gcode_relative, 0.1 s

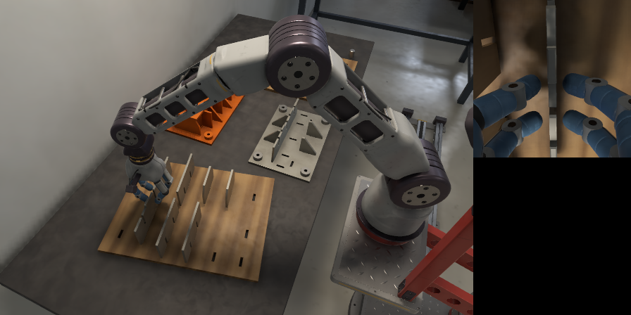R 894 211 72, 0 0 -100, 98 22 0, 17, tips 18 -17 147, 18 17 147, -18 17 147, -18 -17 146. Base. Camera 468 618 840, 26 -60 -75, -92 -40 0

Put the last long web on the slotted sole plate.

G91 G1 X-0.3 Y-0.1 Z-0.4
